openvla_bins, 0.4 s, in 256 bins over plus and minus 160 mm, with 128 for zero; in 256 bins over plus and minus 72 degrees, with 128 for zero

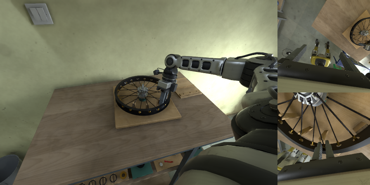R 121 49 624, -16 90 40, 61 -23 76, 12. L -266 -103 126, 0 78 63, 77 -40 49, 110. Base. Head -39 39. Camera 509, 0 -78 -63

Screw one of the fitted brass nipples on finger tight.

126 129 127 182 168 95 29 128 128 128 128 128 128 255 128 128 128 128 128
